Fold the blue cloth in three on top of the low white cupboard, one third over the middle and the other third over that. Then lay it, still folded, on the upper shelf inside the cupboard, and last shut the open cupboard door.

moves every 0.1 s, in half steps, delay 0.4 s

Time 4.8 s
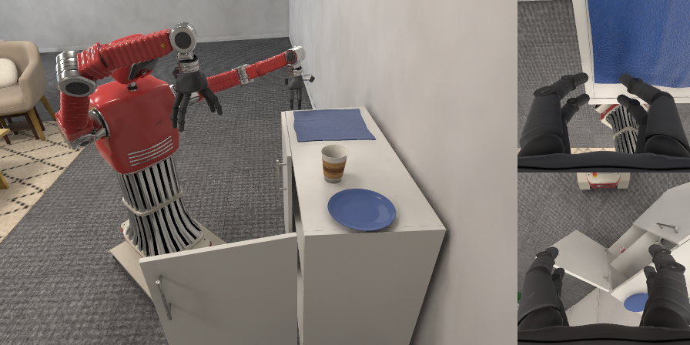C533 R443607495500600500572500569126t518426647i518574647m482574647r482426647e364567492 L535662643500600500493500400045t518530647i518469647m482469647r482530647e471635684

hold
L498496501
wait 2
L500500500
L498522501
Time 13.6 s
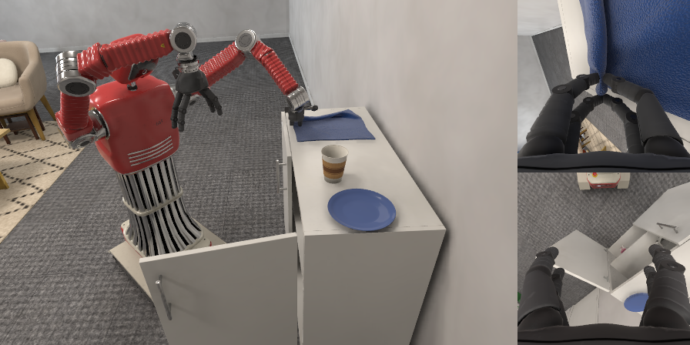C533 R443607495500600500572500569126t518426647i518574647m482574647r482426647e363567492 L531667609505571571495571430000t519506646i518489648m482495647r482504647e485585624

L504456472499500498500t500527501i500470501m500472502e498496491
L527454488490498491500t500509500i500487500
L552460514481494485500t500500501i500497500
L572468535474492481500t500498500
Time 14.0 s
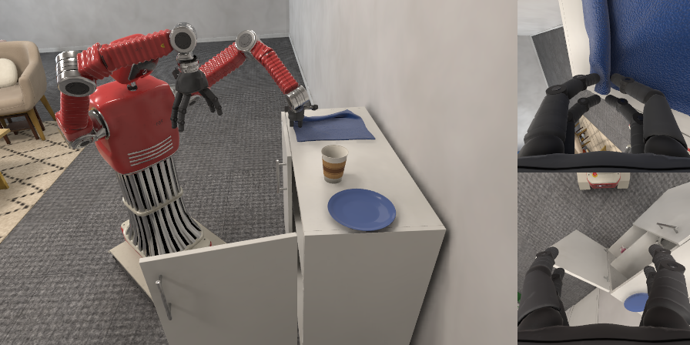C533 R443607495500600500572500569126t518426647i518574647m482574647r482426647e364567492 L531664605505571570495571429030t519525646i518479646m482480646r482519646e485585623

L580472544472492479500i500501500
L586476547471492477500t500499500
L585482549471494477500
L585488549473494477500
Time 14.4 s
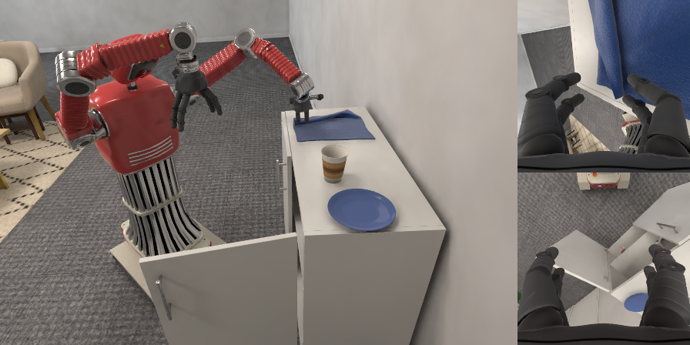C533 R443607495500600500572500569126t518426647i518574647m482574647r482426647e363567492 L537656604508575565501565424067t519542647i518459646m482461647r482539647e484584626

L587494549473494477500
L591502550473492477500
L593512551474492478500
L593520551474494478500
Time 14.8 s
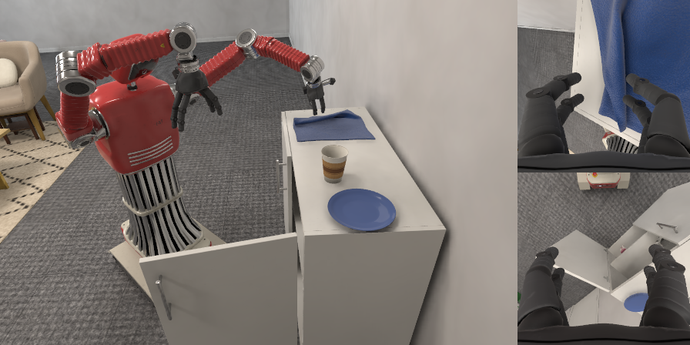C533 R443607495500600500572500569126t518426647i518574647m482574647r482426647e363567492 L558652614518587546516544412065t519540647i518459646m482460647r482540647e484587637

L591524550474494479500
L589526548474494479500
L586526545476494480500
L555516529485498486500
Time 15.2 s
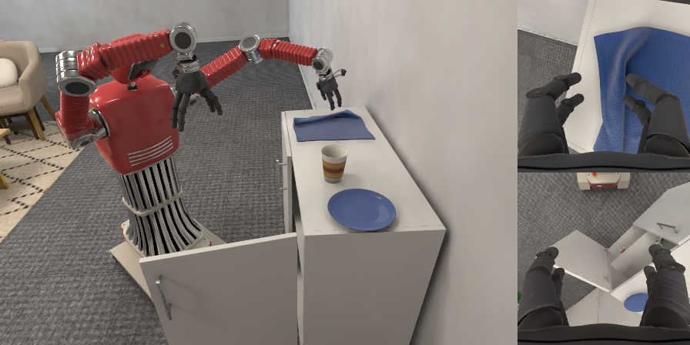C533 R443607495500600500572500569126t518426647i518574647m482574647r482426647e363567492 L578654624530590530527522406064t519540647i518460646m482460647r482540647e487594643

L520504511
hold
L498498500500500498500
hold
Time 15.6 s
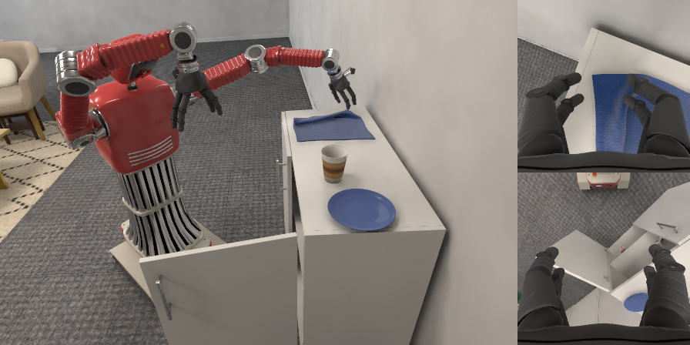C533 R444607495500600500572500569126t518426647i518574647m482574647r482426647e363567492 L596659634541590516533502406064t519540647i518460646m482460647r482540647e491605642

hold
L501508504500494498500t500498500i500502500m500502500r500498500
L503522507501488496500t500495500i500505500m500505500r500495500
L504532507501486496500
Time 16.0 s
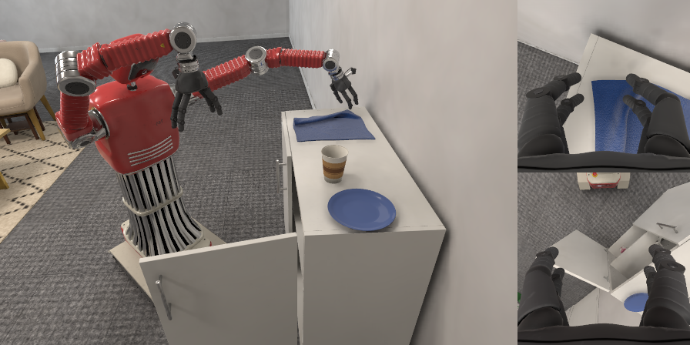C533 R443607495500600500572500569126t518426647i518574647m482574647r482426647e363567492 L597660634543589515532500405064t519540647i518460646m482460647r482540647e492607642

L503532507501488496500t500495500i500505500m500505500r500495500
L501526504501492496500t500495500i500505500m500505500r500495500
L499516504500496498500t500495500i500505500m500505500r500495500
L500506500t500495500i500505500m500505500r500495500
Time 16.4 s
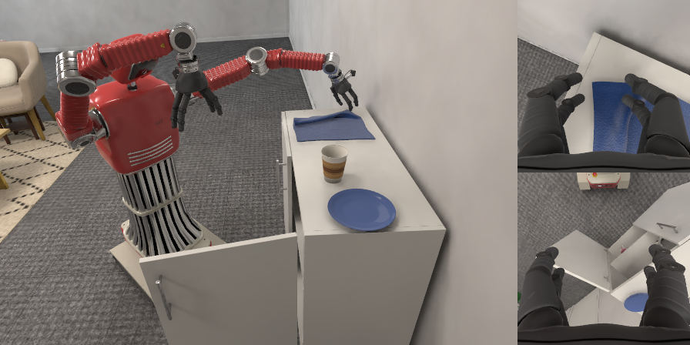C533 R443607495500600500572500569126t518426647i518574647m482574647r482426647e364567492 L598663635543588518538500407059t519537647i518462646m482463647r482537647e492607642

L500502498t500494500i500505500m500505500r500495500
L500502498t500494500i500505500m500505500r500495500
L500502498t500494500i500505500m500505500r500495500
L500502498t500494500i500505500m500505500r500495500
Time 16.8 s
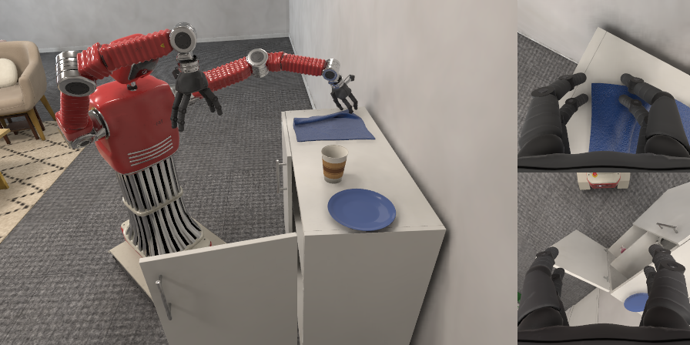C533 R443607495500600500572500569126t518426647i518574647m482574647r482426647e364567492 L599668636544587521543500410049t519532647i518467646m482467647r482533646e493609641

L500502498t500494500i500505500m500505500r500495500
L500502498t500494500i500505500m500505500r500495500
L501502496t500494500i500505500m500505500r500495500
L501502496t500494500i500505500m500505500
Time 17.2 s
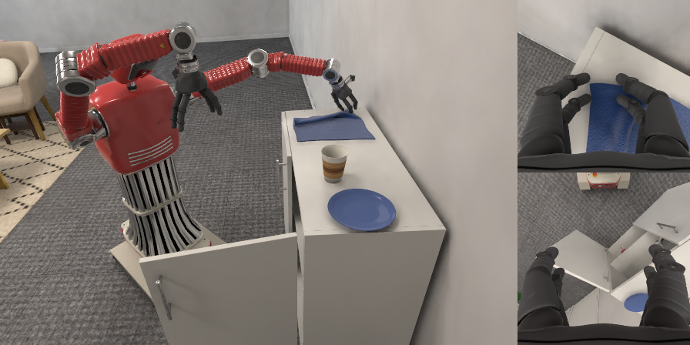C533 R443607495500600500572500569126t518426647i518574647m482574647r482426647e364567492 L599668635544587520543499410035t519524647i518473646m482473647r482529646e493609640

L501502496t500494500i500505500m500505500r500496500
L501502496t500494500i500505500m500505500r500496500
L503502497t500494500i500505500m500505500r500496501
L503502497t500494500i500505500m500505500r500496501
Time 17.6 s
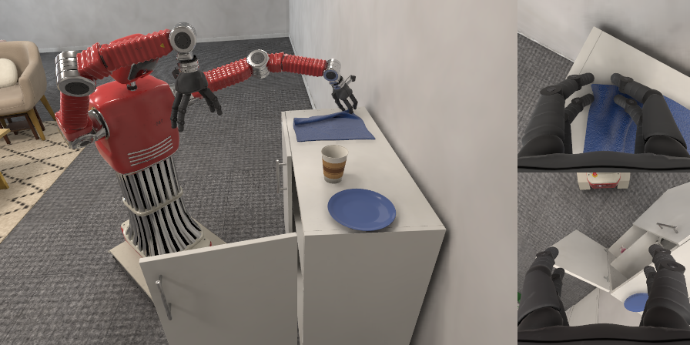C533 R443607495500600500572500569126t518426647i518574647m482574647r482426647e364567492 L599668634544587520543500410023t519517647i518478646m482477647r482525646e493610639

L500502498t500494500i500505500m500505500r500496501
L500502500t500494500i500505500m500506500r500496500
L500498500502502500500t500494500i500505500m500506500r500495500
L499474494507512496500i500505500m500506500r500495500
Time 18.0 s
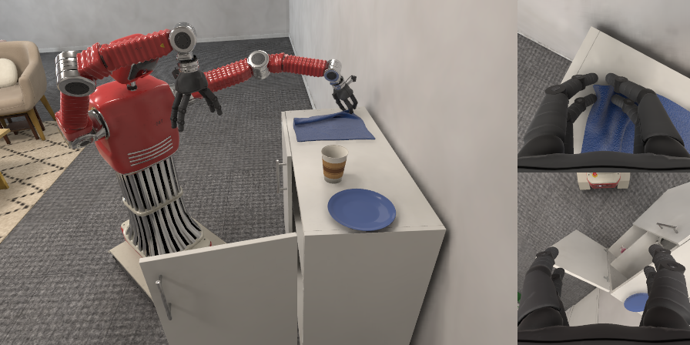C533 R443607495500600500572500569126t518426647i518574647m482574647r482426647e364567492 L600668633544587521543500410009t519509647i518484647m482482647r482520646e494610638

L501450486514522491500i500505500m500506500r500495500
L501442478520526492500i500507499m500506499r500495500
L503454470528524496500i500507499m500506500r500495500
L507466463530522497500i500508499m500507500r500494500
